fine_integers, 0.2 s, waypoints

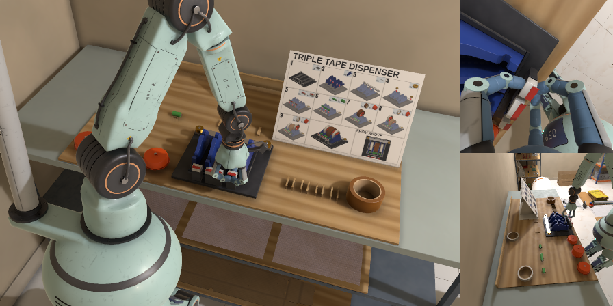R 249 -195 65, 0 0 -100, -100 -4 0, 10, tips 0 -28 132, 6 1 131, -5 1 131. Base. Camera -612 -445 1035, 69 21 -69, 32 -95 3
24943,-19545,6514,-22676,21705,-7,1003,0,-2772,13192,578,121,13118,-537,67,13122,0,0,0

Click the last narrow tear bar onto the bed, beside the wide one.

24942,-19545,6365,-22675,21709,-7,0,0,-2424,13041,-322,-179,12418,463,-233,12422,1,1,0
